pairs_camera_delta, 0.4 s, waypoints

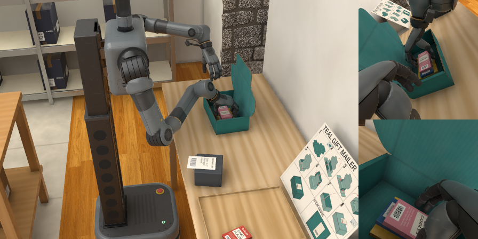R 226 -38 2101, 5 70 71, 98 -18 10, 66, tips 17 6 124, 27 87 125, 6 88 125, -16 87 121. L 155 -235 2206, 2 81 59, -47 -51 72, 72, tips 17 -2 124, 28 -91 125, 6 -91 125, -17 -91 121. Base. Camera 2021, -3 -82 -57

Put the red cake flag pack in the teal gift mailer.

R: position x=-2 y=-14 z=-11 grip=-1 thumb thumb_x=+0 thumb_y=+1 thumb_z=+0 index index_x=+0 index_y=+0 index_z=+0 middle middle_x=+0 middle_y=-1 middle_z=+0 ring ring_x=+0 ring_y=+0 ring_z=+0 | L: position x=+0 y=+0 z=+0 thumb thumb_x=+0 thumb_y=+0 thumb_z=+0 index index_x=+0 index_y=+0 index_z=+0 middle middle_x=+0 middle_y=+0 middle_z=+0 ring ring_x=+0 ring_y=+0 ring_z=+0
